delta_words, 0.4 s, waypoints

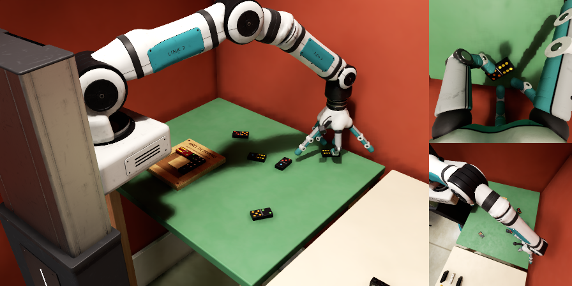R 344 753 1143, 0 100 0, -2 0 100, 39, tips 0 -27 132, 113 -36 129, 16 23 132, -16 22 133, -113 -37 129. Base. Camera 1535, -2 53 85, 100 3 0

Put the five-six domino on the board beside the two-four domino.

R left 1 down 25 near 1 tipaway 0 open 1t500500500i499500501m500500500r500500500l500500500 B500500500
